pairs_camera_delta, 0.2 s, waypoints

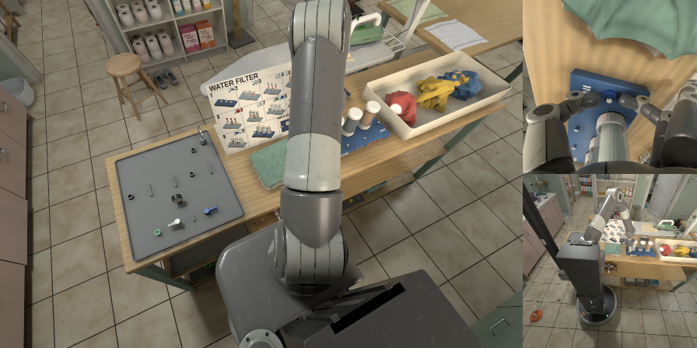R 254 -120 1061, 9 44 89, -62 -68 40, 30, tips 0 -28 158, 30 121 160, 0 25 160, -30 120 161. Base. Head -26 60. Camera 895, 0 -50 -87

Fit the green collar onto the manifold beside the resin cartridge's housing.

position x=-1 y=-8 z=-15 grip=+3 thumb thumb_x=+0 thumb_y=-2 thumb_z=+0 index index_x=+0 index_y=+4 index_z=-3 middle middle_x=+0 middle_y=+3 middle_z=+0 ring ring_x=+0 ring_y=+5 ring_z=-4 | base forward=+0 left=+0 turn_left=+0.0
